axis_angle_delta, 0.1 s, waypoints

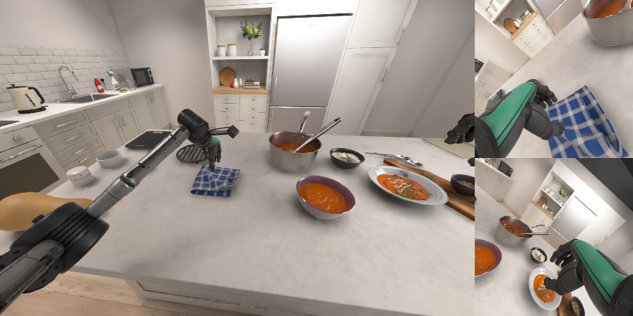R 466 -393 250, 42 8 -91, 90 14 42, 35, tips 15 22 125, 21 72 126, 4 73 125, -12 73 122, -28 74 109. L 630 159 68, 0 1 -100, -100 1 0, 46, tips 15 -16 124, 21 -77 126, 4 -77 126, -13 -78 122, -28 -79 109. Camera 150 11 403, 84 11 -53, 12 -99 -2

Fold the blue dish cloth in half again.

right position: 0.1 0.0 0.0; rotation: -0.39 0.91 0.16 0.5; gripper: 3.5; thumb: 0.0 0.0 0.0; index: 0.0 0.0 0.0; middle: 0.0 0.0 0.0; ring: 0.0 0.0 0.0; little: 0.0 0.0 0.0
left position: 0.0 -0.4 0.0; rotation: 0.02 -0.13 -0.99 7.6; gripper: 3.5; thumb: 0.0 -0.5 0.0; index: 0.0 0.6 0.0; middle: 0.0 0.6 0.0; ring: 0.0 0.5 0.0; little: 0.0 0.4 0.0
